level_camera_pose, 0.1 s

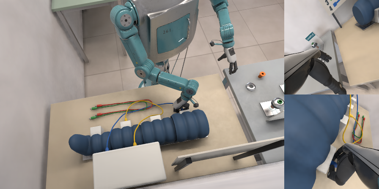R 182 1096 410, 38 91 -17, -92 38 -6, 2, tips 12 35 105, 18 59 109, 7 45 63. L 459 995 673, 0 100 0, -48 0 88, 96, tips 15 12 123, 21 -106 124, 4 -106 125. Base. Camera 1928, -6 90 44, 100 7 0
R545774352538591483408538494002t500500500i500500500m500500500 L615749418500600500452500588096t500500500i500500500m500500500 B500500500

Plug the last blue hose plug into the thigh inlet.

R545774353538591483408538494000t508519488i505479486
